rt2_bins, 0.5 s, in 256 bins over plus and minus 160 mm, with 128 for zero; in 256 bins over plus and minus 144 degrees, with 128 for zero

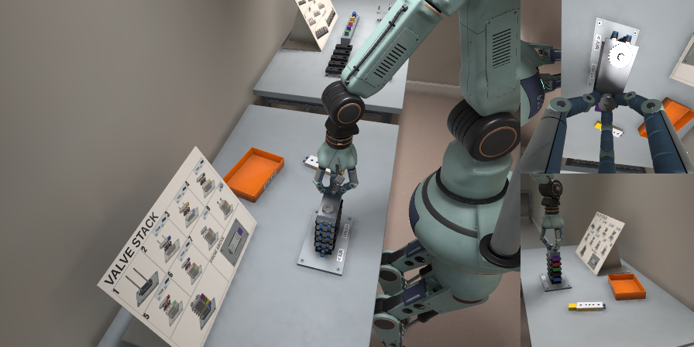R 285 129 181, 1 -1 -100, 95 -30 1, 21, tips 0 -19 146, 15 12 147, -16 8 146. Base. Camera 208 827 887, 27 -68 -68, -95 -31 -6

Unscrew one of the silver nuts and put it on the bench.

0 128 128 129 128 128 184 243 128 128 128 128 128 128 128 128 128 128 128 128
